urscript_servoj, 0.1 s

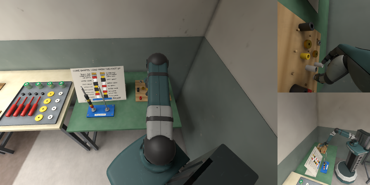R joints 38 66 93 -31 -55, 565 -412 797, 3 -64 -77, 100 5 -1, 23, tips 15 21 125, 16 73 126, 6 44 74. Torso joints 700. Base. Head -36 52. Camera 2 128 1645, 50 -36 -78, -58 -81 0
servoj([0.6557, 1.1566, 1.6194, -0.5396, -0.9528])
rq_move(195)
set_thumb([0.015, 0.021, 0.125])
set_index([0.016, 0.073, 0.126])
set_middle([0.006, 0.044, 0.074])
set_torso([0.700])
set_base([0.000, 0.000, 0.0000])
set_head([-0.6208, 0.9018])

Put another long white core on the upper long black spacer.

servoj([0.6718, 1.1845, 1.5701, -0.5268, -0.9517])
rq_move(194)
set_index([0.016, 0.074, 0.126])
set_base([0.000, 0.000, 0.0004])
